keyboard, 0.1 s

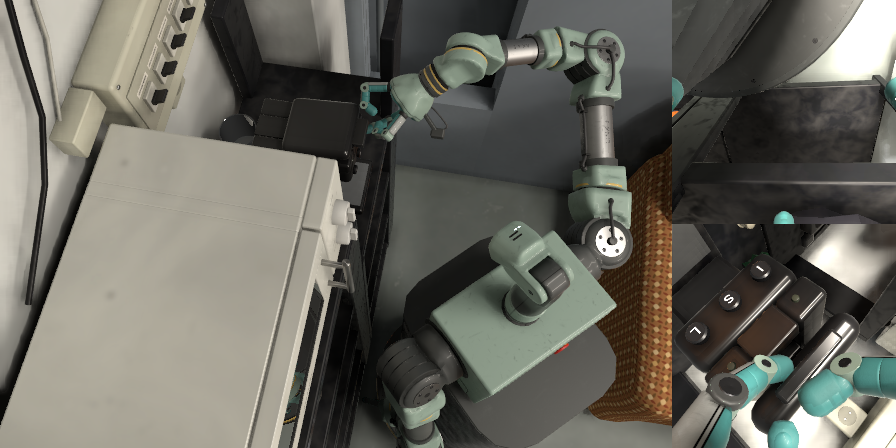R -18 1123 607, -80 53 -29, -50 -85 -18, 10, tips 0 -1 147, 16 9 109, -17 9 108. L 29 2015 121, -8 99 9, 25 11 -96, 142, tips 0 82 147, 71 -41 147, -71 -41 147. Camera 2484, -7 94 34, 100 7 0

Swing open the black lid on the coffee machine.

R> r2 x1
